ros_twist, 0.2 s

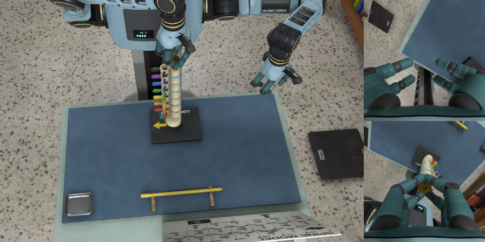R 375 48 361, 0 3 -100, 46 -89 -2, 0, tips 19 -6 130, 19 6 131, -19 7 131, -19 -4 131. L 357 347 180, 0 0 -100, 57 -82 0, 35, tips 18 25 110, 19 -25 110, -19 -25 109, -19 25 109. Base. Camera 1106 1 1219, -53 5 -85, 8 100 1

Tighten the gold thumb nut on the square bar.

right_twist: {linear: {x: 0.001, y: 0.002, z: -0.002}, angular: {x: 0.00, y: 0.02, z: -2.05}}
right_gripper: {position: 0.000}
right_thumb: {thumb_x: 0.000, thumb_y: 0.000, thumb_z: 0.000}
right_index: {index_x: 0.000, index_y: 0.000, index_z: 0.000}
right_middle: {middle_x: 0.000, middle_y: 0.000, middle_z: 0.000}
right_ring: {ring_x: 0.000, ring_y: 0.000, ring_z: 0.000}
left_twist: {linear: {x: 0.000, y: 0.000, z: 0.000}, angular: {x: 0.00, y: 0.00, z: 0.00}}
left_gripper: {position: 0.035}
left_thumb: {thumb_x: 0.000, thumb_y: 0.000, thumb_z: 0.000}
left_index: {index_x: 0.000, index_y: 0.000, index_z: 0.000}
left_middle: {middle_x: 0.000, middle_y: 0.000, middle_z: 0.000}
left_ring: {ring_x: 0.000, ring_y: 0.000, ring_z: 0.000}
cmd_vel: {linear: {x: 0.000, y: 0.000}, angular: {z: 0.00}}
